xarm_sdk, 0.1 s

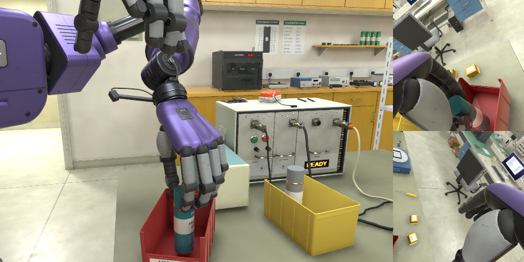R 661 56 531, 0 0 -100, 100 0 0, 168, tips 26 -18 216, 37 182 218, 7 183 219, -22 184 213, -49 181 180. L 629 258 166, 0 0 -100, -91 42 1, 41, tips 26 -47 217, 37 -114 219, 7 -115 219, -22 -109 213, -48 -112 191. Camera 1023 -310 503, -51 83 -24, 85 53 0
right.set_servo_cartesian([660.9, 55.9, 531.0, 180.0, 0.1, 89.9])
right.set_gripper_position(850)
right.move_thumb(26.2, -18.4, 216.2)
right.move_index(36.9, 182.3, 218.3)
right.move_middle(6.9, 183.1, 219.3)
right.move_ring(-21.9, 183.8, 212.8)
right.move_little(-49.1, 180.7, 180.0)
left.set_servo_cartesian([628.6, 258.2, 166.0, 179.7, 0.1, -115.0])
left.set_gripper_position(209)
left.move_thumb(25.9, -46.7, 216.9)
left.move_index(36.7, -113.6, 219.4)
left.move_middle(7.2, -114.7, 219.2)
left.move_ring(-21.6, -109.4, 212.8)
left.move_little(-47.8, -112.5, 191.2)

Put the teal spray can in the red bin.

right.set_servo_cartesian([660.8, 56.0, 530.9, 180.0, 0.1, 90.0])
left.set_servo_cartesian([628.8, 258.5, 156.3, 180.0, 0.0, -115.0])
left.set_gripper_position(135)
left.move_thumb(27.9, -66.7, 212.0)
left.move_index(35.8, -99.9, 215.5)
left.move_middle(7.2, -105.7, 215.2)
left.move_ring(-21.6, -109.0, 212.8)
left.move_little(-47.7, -112.5, 191.3)
